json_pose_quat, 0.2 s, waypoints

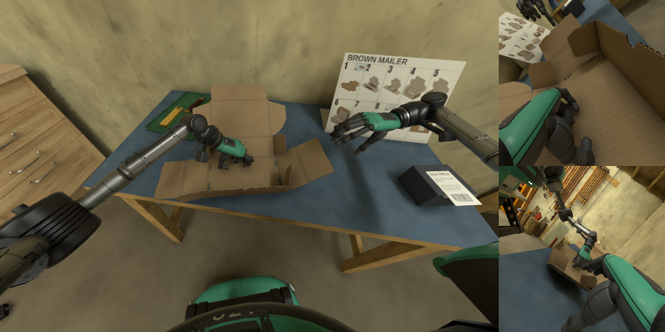R 465 -380 918, 2 52 -86, 1 86 52, 96, tips 15 -12 123, 21 102 125, 4 106 125, -12 106 122, -27 103 103. L 516 -29 801, 1 0 -100, -1 100 0, 32, tips 15 -14 109, 15 -79 109, 6 -43 74, -10 -41 66, -21 -39 60. Base. Head -9 43. Camera 140 -12 1275, 62 -11 -78, -15 -99 2
{"right": {"position": [0.465, -0.380, 0.918], "rotation": [0.006, 0.007, 0.963, 0.268], "gripper": 0.096, "thumb": [0.015, -0.012, 0.123], "index": [0.021, 0.102, 0.125], "middle": [0.004, 0.106, 0.125], "ring": [-0.012, 0.106, 0.122], "little": [-0.027, 0.103, 0.103]}, "left": {"position": [0.516, -0.029, 0.801], "rotation": [0.005, -0.005, 1.000, -0.001], "gripper": 0.032, "thumb": [0.015, -0.014, 0.109], "index": [0.015, -0.079, 0.109], "middle": [0.006, -0.043, 0.074], "ring": [-0.010, -0.041, 0.066], "little": [-0.021, -0.039, 0.060]}, "base": [0.000, 0.000, 0.000], "head": [-0.150, 0.750]}

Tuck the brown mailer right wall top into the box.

{"right": {"position": [0.466, -0.381, 0.917], "index": [0.021, 0.105, 0.125], "ring": [-0.012, 0.107, 0.122], "little": [-0.028, 0.104, 0.103]}, "left": {"position": [0.516, -0.043, 0.795], "rotation": [0.006, -0.004, 1.000, 0.001], "gripper": 0.034, "thumb": [0.015, -0.015, 0.109], "index": [0.014, -0.083, 0.111], "middle": [0.007, -0.043, 0.074], "ring": [-0.010, -0.041, 0.065], "little": [-0.022, -0.039, 0.059]}}
